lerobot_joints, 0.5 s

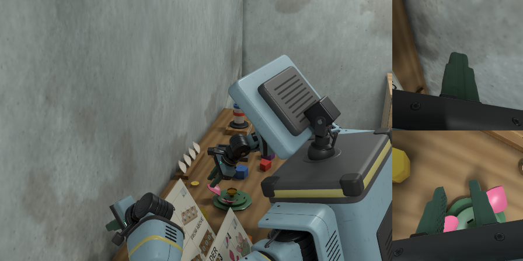R joints 99 57 -93 99 -116 52 0, 596 -307 146, 53 13 -84, 68 -66 33, 30. L joints 92 75 -62 127 -128 64 -37, 531 333 341, 82 -7 -57, 57 -4 82, 0. Torso joints 470. Base. Camera -265 1098 1096, 51 -76 -40, -84 -54 -2
{"right_j1.pos": 99.0, "right_j2.pos": 57.1, "right_j3.pos": -93.0, "right_j4.pos": 98.7, "right_j5.pos": -115.8, "right_j6.pos": 52.3, "right_j7.pos": -0.3, "right_grip.pos": 27, "left_j1.pos": 92.0, "left_j2.pos": 74.8, "left_j3.pos": -62.5, "left_j4.pos": 127.3, "left_j5.pos": -127.7, "left_j6.pos": 64.3, "left_j7.pos": -37.3, "left_grip.pos": 0, "t1.pos": 470.4, "forward.pos": 0.0, "left.pos": 0.0, "turn_left.pos": 0.0}

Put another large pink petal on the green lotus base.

{"right_j1.pos": 99.6, "right_j2.pos": 50.8, "right_j3.pos": -99.1, "right_j4.pos": 89.7, "right_j5.pos": -124.7, "right_j6.pos": 38.9, "right_j7.pos": -27.9, "right_grip.pos": 27, "left_j1.pos": 91.9, "left_j2.pos": 74.8, "left_j3.pos": -62.5, "left_j4.pos": 127.3, "left_j5.pos": -127.8, "left_j6.pos": 64.2, "left_j7.pos": -37.3, "left_grip.pos": 0, "t1.pos": 470.7, "forward.pos": 0.0, "left.pos": -0.1, "turn_left.pos": 0.0}
